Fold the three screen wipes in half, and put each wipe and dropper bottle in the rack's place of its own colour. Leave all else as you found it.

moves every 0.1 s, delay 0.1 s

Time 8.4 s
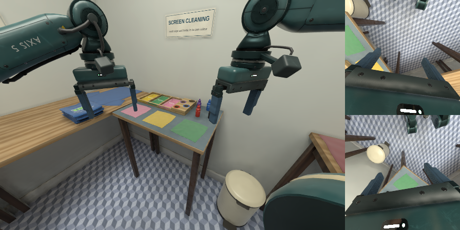C531 R540542319500600500407500464110e604492280 L456543328500600500407500463110e409517276 E479531

hold
B502501497
B508505490
B516511479
B525516468
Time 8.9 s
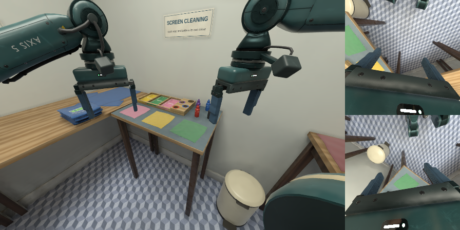C530 R540542319500600500407500464110e604492281 L455543328500600500407500463110e409517275 E479531

B533520459
B540524451
B546528443
B550530437
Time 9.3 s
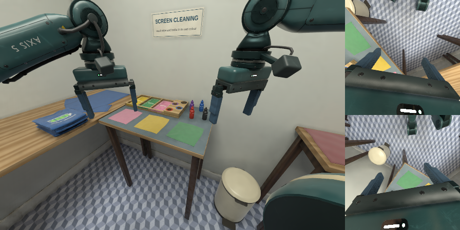C531 R540542319500600500407500464110e605492281 L455543328500600500407500463110e410517273 E479531

B554532433
B556533430
B558533428
B558533427
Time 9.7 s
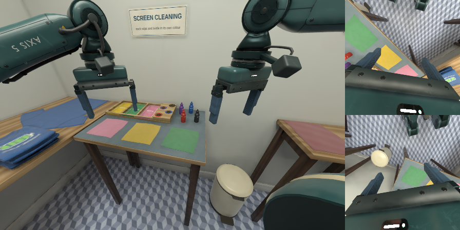C531 R540542319500600500407500464110e606492281 L456543328500600500407500463110e411517272 E479531

B556532429
B553531434
B549529439
B544526445
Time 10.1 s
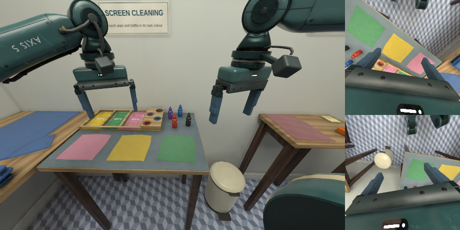C531 R540542319500600500407500464110e606492281 L456543328500600500407500463110e411517273 E479531

B537523452
B530519461
B522514472
B514509482
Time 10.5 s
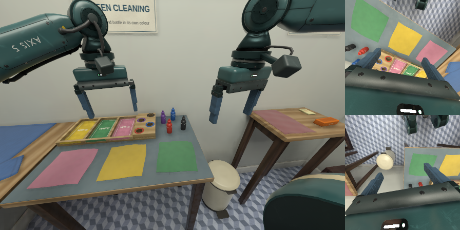C531 R540542319500600500407500464110e605492280 L456543328500600500407500463110e410517274 E479531

B506504492
hold
hold
B500500500 E506507
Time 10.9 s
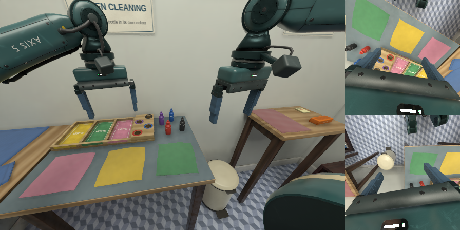C531 R540542319500600500407500464110e604492280 L456543328500600500407500463110e409517277 E479531

E523529
E547560
E567585
E573592
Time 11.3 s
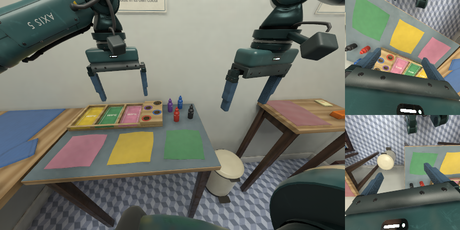C539 R550539316500600500403500474110e610489269 L467540333500600500403500474110e415514288 E486539

E561577
hold
hold
hold
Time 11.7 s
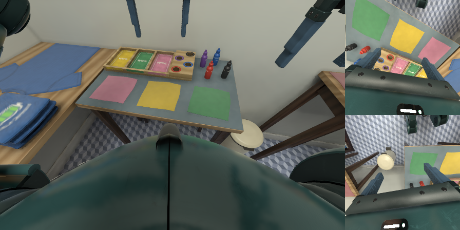C556 R569533305500600500400500498110e616483246 L493535342500600500400500498110e431508311 E499556

hold
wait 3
E500495
E500474
E500446
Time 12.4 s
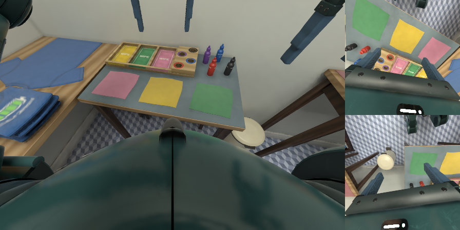C557 R570533305500600500400500499110e616483245 L494534343500600500400500499110e432508312 E500557

E500426
E500427
E500449
hold
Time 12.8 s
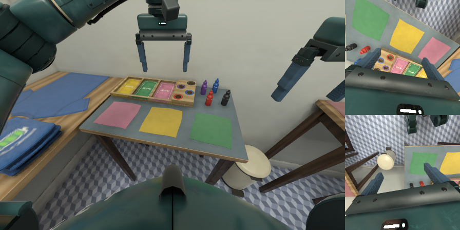C542 R570538301500600500400500499110e616487242 L494539339500600500400500499110e432512308 E500543

hold
hold
hold
hold
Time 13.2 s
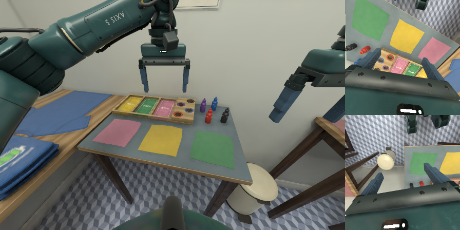C537 R570540300500600500400500499110e616489241 L494541338500600500400500499110e432514307 E500537

hold
B501501499
B507505493
B517512482
B529519471
B538525462
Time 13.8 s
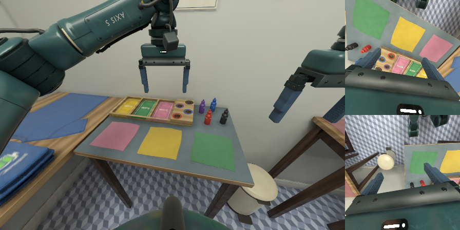C537 R570540300500600500400500499110e617489241 L494541338500600500400500499110e432514305 E500537

B544529456
B546530454
B543528457
B536523464
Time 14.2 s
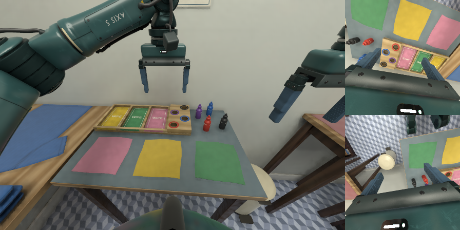C537 R570540300500600500400500499110e616489241 L494541338500600500400500499110e432514307 E500537

B526517473
B514509485
hold
hold
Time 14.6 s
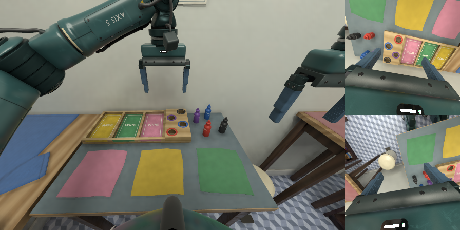C537 R570540300500600499400500499110e616489240 L494541338500600499400500499110e432514306 E500537

hold
hold
hold
hold
L495500497
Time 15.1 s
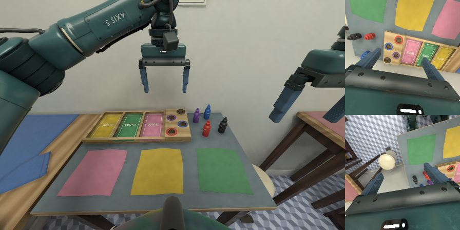C537 R570540300500600500400500499110e616489240 L494541338500600500400500499110e432514307 E500537

L489501495500500500493e486496496
L482502491e477493493
L476503488500500500489e471491490
L472506486e466490486
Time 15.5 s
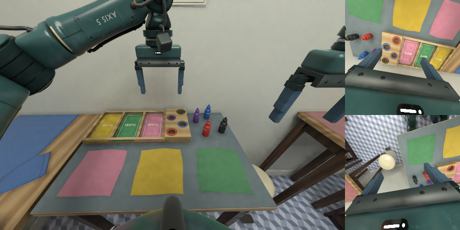C537 R570540300500600500400500499110e616489240 L490541336500600500400500499103e427513305 E500537

L470507486500500500494e465489482
L469509486e466489480
L469510487499500500494e468495481
L471512487
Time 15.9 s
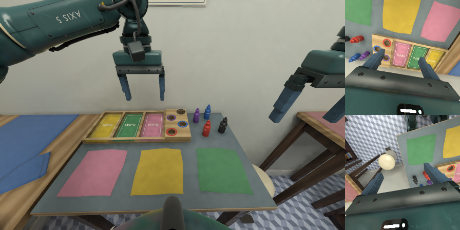C537 R570540300500600500400500499110e616489241 L479544331500600500400500499092e412508298 E500537

L472514487499500500495
L474514487
L474514486500501500495
L474515487
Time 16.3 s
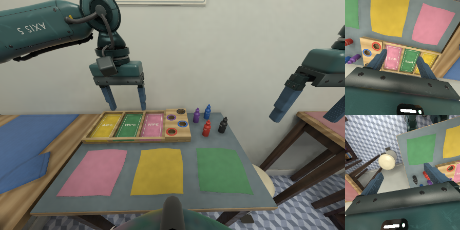C537 R570539300500600500400500499110e616489240 L465550324500600500400500499081e400511292 E500537

L475516487500500500495e476509483
L476517488
L477517488500500501496
L477519488
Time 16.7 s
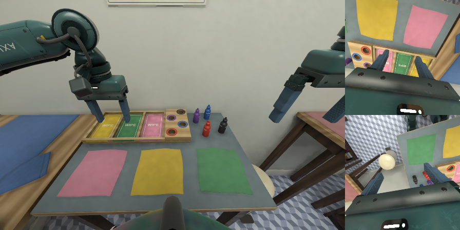C537 R570540300500600500400500499110e616489240 L456556319500600500400500499071e389516285 E500537

L479518488500500500495
L480519489
L480521490499500500496
L481523490
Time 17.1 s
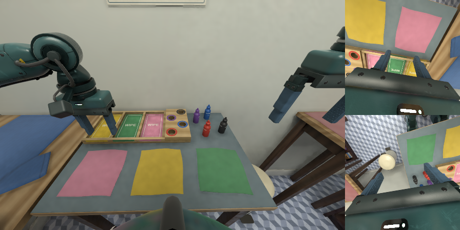C537 R570540300500600500400500499110e616489241 L445565314500600500400500500062e381523277 E500537

L482524490500500500497
L484526490
L485528490500500501497
L487527491
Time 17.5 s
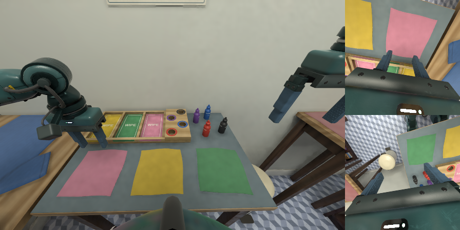C537 R570540300500600500400500499110e616489241 L437575309500600500400500499055e375529269 E500537

L489524493
L492518496
L494513497
L497506498
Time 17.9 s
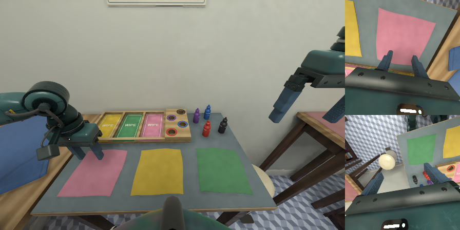C537 R570540300500600500400500499110e616489241 L433585306499600500400499499052e371534264 E500537

L499502499500500500503
hold
L500500500500500500496
hold
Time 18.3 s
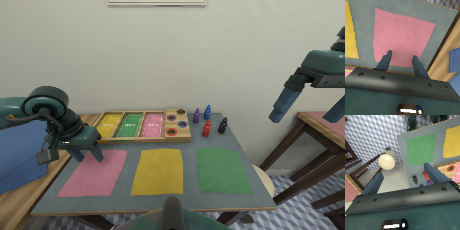C537 R570540300500600500400500499110e616489241 L432587306499600500400499500055e371535262 E500537

hold
hold
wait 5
L501502500
L502504500
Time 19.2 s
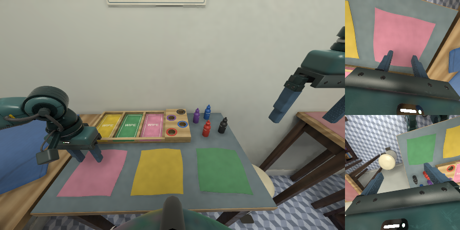C537 R570540300500600500400500499110e616489241 L432587306499600500400499500051e371535262 E500537

L502507499
L502509498
L503511497500499499500
L503512496e500500499
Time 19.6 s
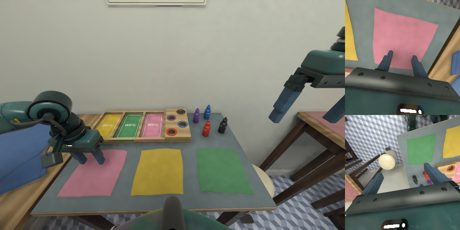C537 R570540300500600500400500499110e616489241 L433590305499600500400499499051e371535263 E500537

L503511496
L503509497
L503507498
L502505499
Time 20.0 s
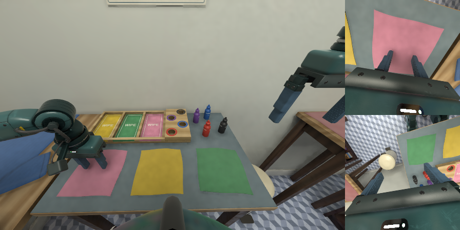C537 R570540300500600500400500499110e616489241 L434594304500600500400500499051e371536263 E500537

hold
hold
L500500500
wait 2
L500501500
L500502500
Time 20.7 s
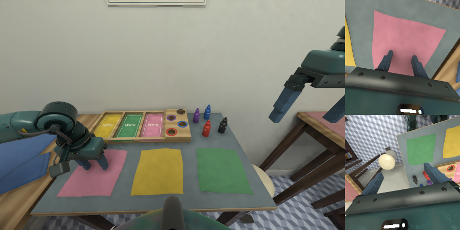C537 R570540300500600500400500499110e616489241 L435596304500600500400500499051e371536263 E500537

L501504499
L501504499
L500503500
L500503500
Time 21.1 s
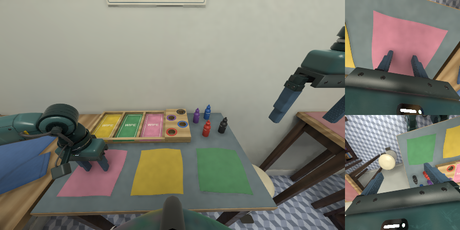C537 R570540300500600500400500499110e616489240 L435597303500600500400500499051e371536264 E500537

L500503500
L500503500
L500504500
L499504500
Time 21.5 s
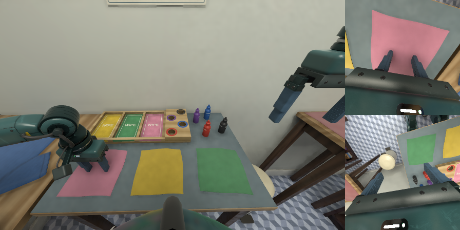C537 R570540300500600500400500499110e616489241 L435598304500600500400500499051e371537264 E500537

L500500500
hold
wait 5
L499501500
L499502500
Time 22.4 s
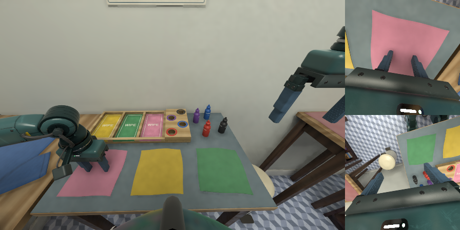C537 R570540300500600500400500499110e616489241 L435598303500600500400500499051e371537264 E500537

hold
L500503500500500500493
hold
hold
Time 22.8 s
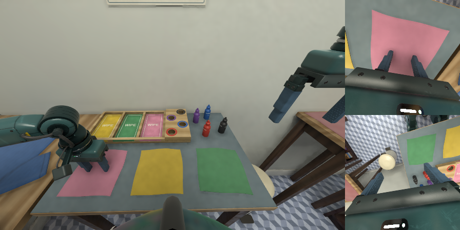C537 R570540300500600500400500499110e616489241 L435598303500600500400500499050e371537264 E500537

hold
L500502499499500500494
hold
L500503500
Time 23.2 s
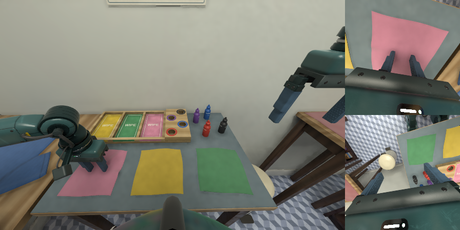C537 R570540300500600500400500499110e616489241 L435598303500600500400500499039e371537264 E500537

hold
L500503500500500500494
hold
L500502499
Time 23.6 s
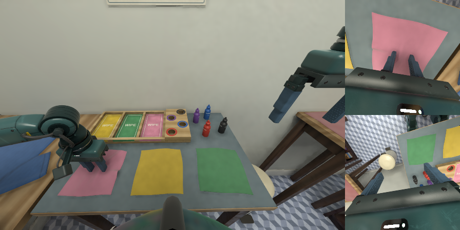C537 R570540300500600500400500499110e616489241 L435598304500600500400500499034e371537264 E500537

hold
L500503500500500500495
hold
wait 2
L500502500500500500493
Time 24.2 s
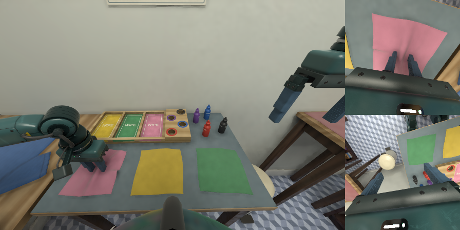C537 R570540300500600500400500499110e616489241 L435598303500600500400500499030e371537264 E500537

hold
L500503500
hold
L500503500499500500495
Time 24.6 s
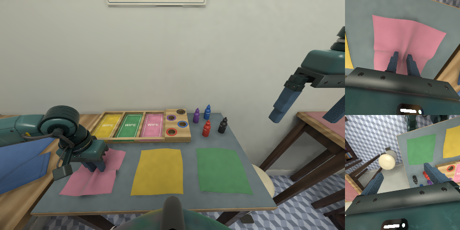C537 R570540300500600500400500499110e616489241 L435598303500600500400500499024e371537264 E500537

hold
hold
hold
L500502500500500500493
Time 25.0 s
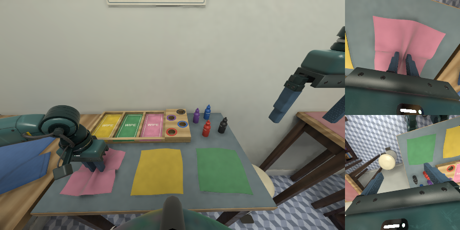C537 R570540300500600500400500499110e616489241 L435598304500600499400500499020e371537264 E500537

hold
hold
L500503499
L500503499500500500496
hold
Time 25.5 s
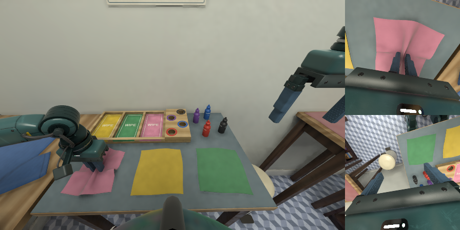C537 R570540300500600500400500499110e616489241 L435598303500600500400500498014e371537264 E500537

hold
hold
L499503500500500500496
hold
L500502500499500500504
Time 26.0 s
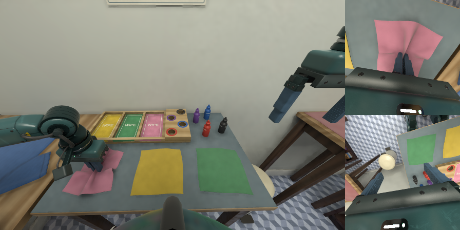C537 R570540300500600500400500499110e616489241 L435598303500600500400500498004e371537264 E500537

hold
L500503500500500500495
hold
hold
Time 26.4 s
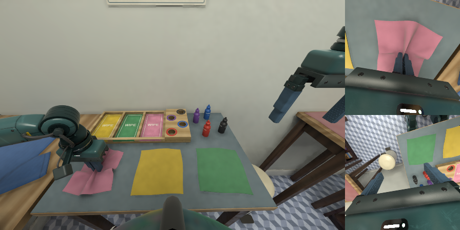C537 R570540300500600500400500499110e616489241 L435598303500600500400500498002e371537264 E500537

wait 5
L500502500500500500515
L500502500500500500505
L500502500500500500506
hold
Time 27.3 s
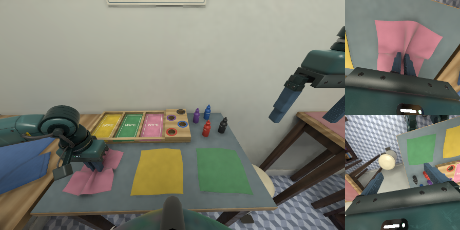C537 R570540300500600500400500499110e616489241 L435598303500600500400500498011e371537264 E500537

L499502500500501500507
hold
hold
hold
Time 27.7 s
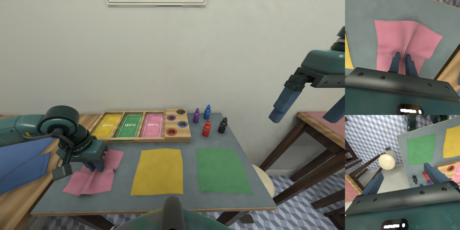C537 R570540300500600500400500499110e616489241 L435598303500600500400500499016e371537264 E500537

L500502500499499500507
hold
L500502499500500500500
hold
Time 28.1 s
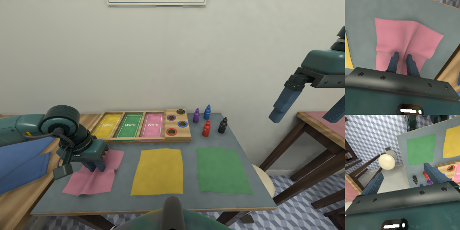C537 R570540300500600500400500499110e616489241 L435598303500600499400500498022e371537264 E500537

L499502500500500500506
hold
hold
hold
L499502500500500500507
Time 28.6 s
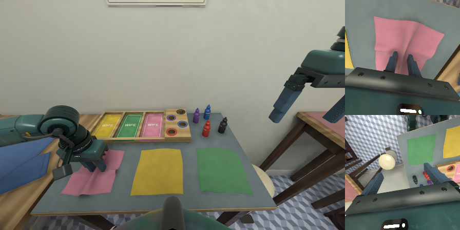C537 R570540300500600500400500499110e616489241 L435598303500600500400500499028e371537264 E500537

hold
hold
hold
L499502500500500500507
hold
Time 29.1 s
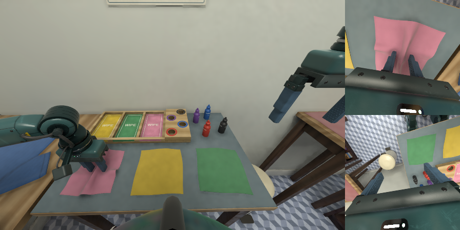C537 R570540300500600500400500499110e616489241 L435598303500600500400500499038e371537264 E500537

hold
hold
L499502500499500500507
hold
hold
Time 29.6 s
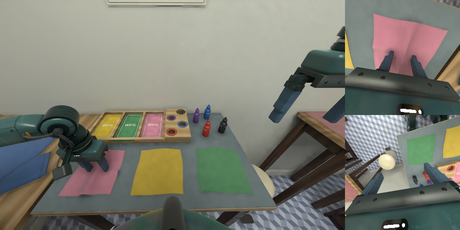C537 R570540300500600500400500499110e616489241 L435598303500600499400500499047e371537264 E500537

hold
L499502500500500500506
hold
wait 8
L499496500500499500500
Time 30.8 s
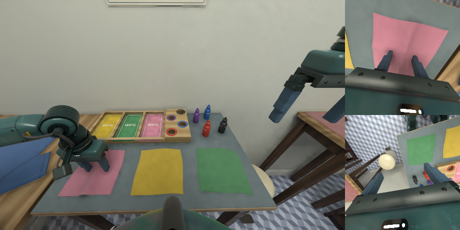C537 R570540300500600500400500499110e616489241 L435598303500600500400500499052e371537264 E500537

L498491500499497501497
L498487499498495500500
L498487499498493500500
L497489499497490500500
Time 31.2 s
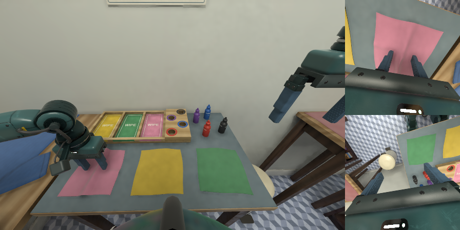C537 R570540300500600500400500499110e616489241 L434594303500600498400500493049e371536263 E500537

L496491499496488500500
L496493499496487499500
L495494498496486499500
L495494498496486499503
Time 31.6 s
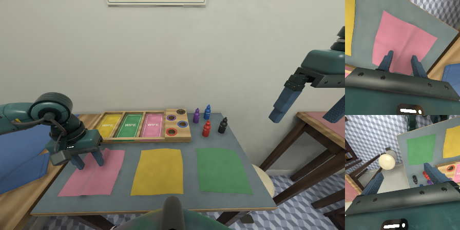C537 R570540300500600500400500499110e616489240 L432591302502600493403500476049e371535263 E500537

L495494499496485499497
L496495499496484498500
L497496499495484498496
L496497499495484498500
